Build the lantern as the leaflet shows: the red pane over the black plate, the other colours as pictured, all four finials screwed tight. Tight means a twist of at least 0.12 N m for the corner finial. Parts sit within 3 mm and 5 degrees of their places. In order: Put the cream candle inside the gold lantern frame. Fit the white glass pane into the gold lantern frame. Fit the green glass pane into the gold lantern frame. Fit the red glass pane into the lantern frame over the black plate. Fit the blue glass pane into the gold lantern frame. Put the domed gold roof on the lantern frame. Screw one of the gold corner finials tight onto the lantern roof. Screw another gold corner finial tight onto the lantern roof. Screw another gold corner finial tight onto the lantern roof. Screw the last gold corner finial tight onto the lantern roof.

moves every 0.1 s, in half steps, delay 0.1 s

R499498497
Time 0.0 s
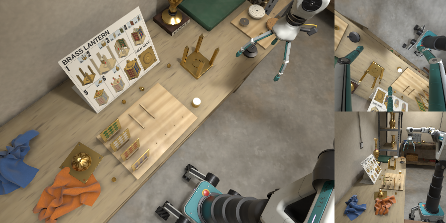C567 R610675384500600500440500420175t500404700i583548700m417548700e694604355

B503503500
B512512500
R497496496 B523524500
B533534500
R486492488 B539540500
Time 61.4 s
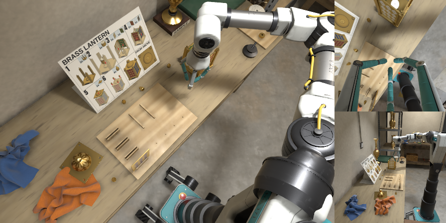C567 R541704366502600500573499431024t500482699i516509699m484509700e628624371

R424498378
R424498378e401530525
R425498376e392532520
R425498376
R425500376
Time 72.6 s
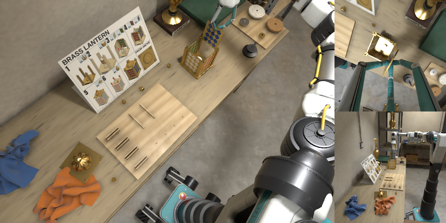C567 R573694434499600500574501568000t500493699i505503699m497504699e635619368

R502578496
R502594496
R502602496
R500600496
R501580498
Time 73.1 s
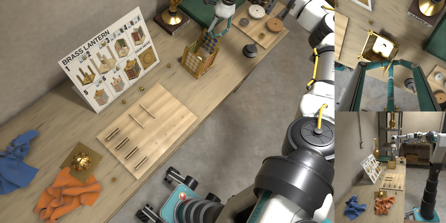C567 R574711434499600500574501568000t500493699i505503699m497504699e634622368

R499556497
R501530498
hold
hold
hold
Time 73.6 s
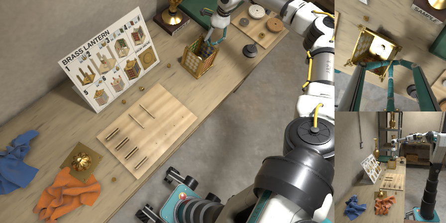C567 R573722434498600500574501568000t500492699i505503699m497503699e632625369

Rt500519493i478487489m522486489
Rt500506498i492495497m508495497
Rt500499500i501500500m499500500
R500496496t500499500i501501500m499501500
R500496496t500499499i501501499m499501499
Rt500499499i501501499m499501499
Rt500495500i505502500m494503500
Rt500491501i508504501m490504501
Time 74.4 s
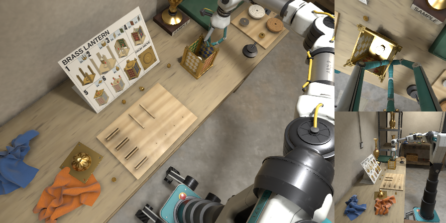C567 R574722434498600500574501568006t500489699i507505699m495505699e632625369

Rt500494501
Rt500498500i504502500
R500494496m498500500
R500474496
R498450495t500497500i503501500m497501499
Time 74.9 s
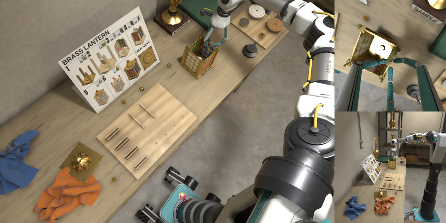C567 R574721434498600500574501568023t500482699i515509699m485509700e632624369

R489428486t500492500i508504500m493504499
R475420470500502500500t500489500i510506500m490506500
R447438445
R424460423500504500500
R408482406
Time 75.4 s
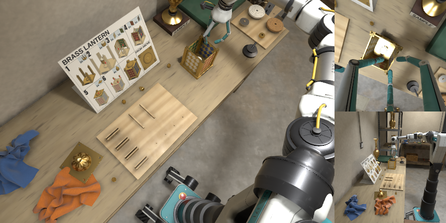C567 R568709429498600501574501567046t500471699i525515699m475515699e634621368

R402490400500504500500
R400496399500504500500e465506516
R398498399
R400500399498504499500
R401502398498504499500
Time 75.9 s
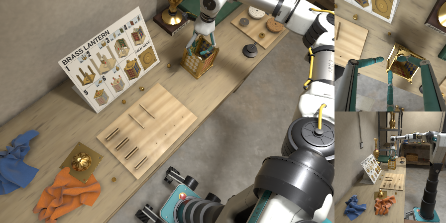C567 R547707409498600501576501565047t500470699i526515699m474515699e628623371

R403504399498504499500
R402504400500504500500
R400504399500504500500
R400504399500506500500
R401506398
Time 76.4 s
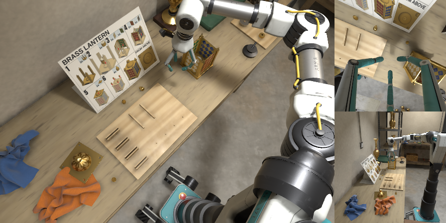C567 R526709388499600501578500563047t500470699i526515699m474515699e613628375

R400506399500504500500
R403506399500504500500
R402506400500504500500e398522503
R403508399500506500500e398520499
R402508400
